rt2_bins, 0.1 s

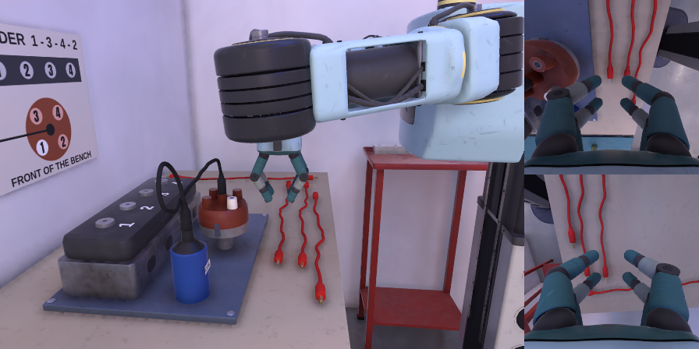R 427 -283 152, 2 19 -98, 99 11 5, 33, tips 18 -24 131, 19 24 131, -19 24 131, -19 -24 131. L 347 101 139, -1 1 -100, -99 -15 1, 26, tips 19 21 131, 19 -21 131, -19 -21 131, -19 21 131. Base. Camera 201 746 366, 26 -93 -28, -96 -26 -2

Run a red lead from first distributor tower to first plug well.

0 127 121 116 123 128 131 185 128 128 128 128 127 128 128 129 128 128 128 128 128 126 119 128 128 128 196 128 128 128 128 128 128 128 128 128 128 128 128 128 128 128
